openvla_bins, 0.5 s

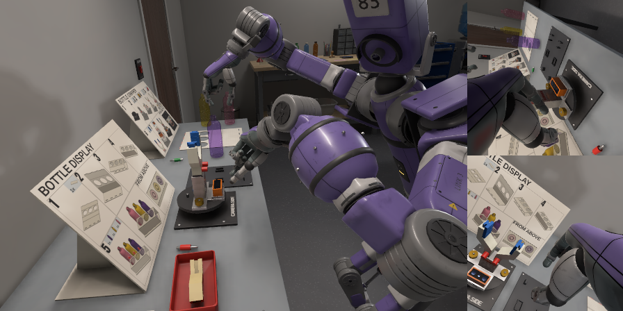R -39 -154 837, 7 91 41, -100 8 1, 22, tips 15 21 124, 15 73 125, 6 43 74, -10 40 66. L 3 45 682, -61 75 24, 3 33 -94, 14, tips 15 -27 125, 15 -67 126, 7 -44 74, -10 -40 66. Base. Camera 1354, -7 -91 -41

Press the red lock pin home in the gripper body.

done
